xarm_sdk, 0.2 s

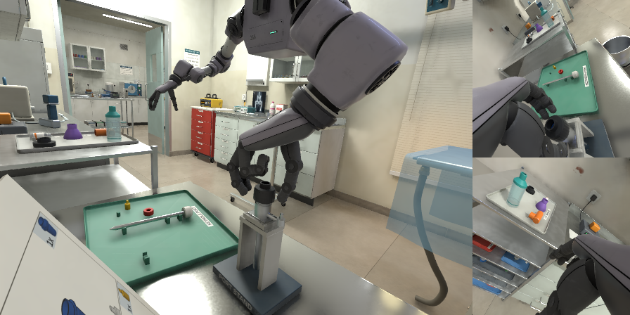R 344 -388 240, 0 0 -100, 100 0 0, 96, tips 15 -12 123, 26 105 124, 5 106 125, -16 106 122, -40 102 103. L 487 516 181, 0 -1 -100, -46 89 -1, 48, tips 15 -15 124, 23 -79 125, 5 -77 125, -12 -42 61, -27 -39 55. Base. Camera 735 779 327, -57 -78 -26, -82 57 7
right.set_servo_cartesian([344.1, -388.3, 239.8, 180.0, 0.0, 90.0])
right.set_gripper_position(850)
right.move_thumb(15.0, -12.0, 123.1)
right.move_index(25.9, 105.4, 124.4)
right.move_middle(5.0, 106.2, 125.3)
right.move_ring(-16.1, 106.2, 121.7)
right.move_little(-39.7, 102.0, 103.2)
left.set_servo_cartesian([486.6, 516.4, 181.3, -179.6, -0.3, -152.9])
left.set_gripper_position(422)
left.move_thumb(15.1, -15.4, 123.6)
left.move_index(23.4, -78.8, 125.1)
left.move_middle(5.0, -77.4, 125.1)
left.move_ring(-11.6, -41.8, 60.8)
left.move_little(-27.4, -38.8, 54.8)
base.move(0.0, 0.0, 0.0)

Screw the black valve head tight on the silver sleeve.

left.set_servo_cartesian([486.7, 516.5, 181.5, -179.6, -0.2, -152.9])
left.move_thumb(14.6, -15.0, 123.9)
left.move_index(23.2, -78.5, 125.0)
left.move_middle(5.0, -78.0, 125.5)
left.move_ring(-11.6, -40.7, 64.4)
left.move_little(-27.4, -37.8, 58.6)
